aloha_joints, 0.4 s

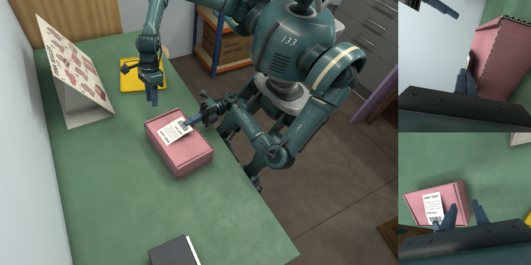R joints 105 41 -114 97 -77 60 -130, 509 -150 140, 13 25 -96, 3 -97 -24, 36. L joints 38 12 -93 107 -49 -97 -2, 433 -18 97, 100 4 -6, -6 0 -100, 0. Torso joints 378. Base. Camera 767 487 823, -38 -49 -79, -84 54 7
[0.670, 0.212, -1.615, 1.872, -0.860, -1.699, -0.041, 0.00, 1.839, 0.722, -1.981, 1.698, -1.339, 1.045, -2.269, 0.32, 0.378, 0.000, 0.000, 0.000]

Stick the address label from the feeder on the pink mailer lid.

[0.662, 0.213, -1.592, 1.892, -0.813, -1.698, -0.062, 0.00, 1.839, 0.722, -1.981, 1.698, -1.339, 1.045, -2.269, 0.32, 0.378, 0.000, 0.000, 0.000]
